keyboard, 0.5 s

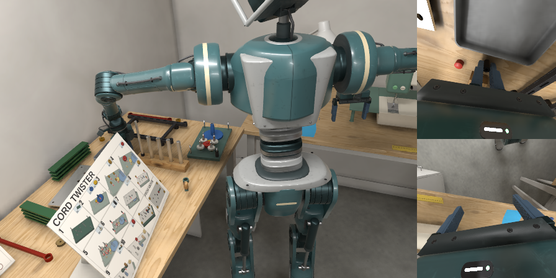R 508 720 1191, 0 100 0, -100 0 -3, 110. L -398 847 1204, 17 98 -4, 22 0 97, 14. Base. Camera 869, -4 55 83, 100 7 0

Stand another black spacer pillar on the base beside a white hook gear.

L> a2 r24 x3
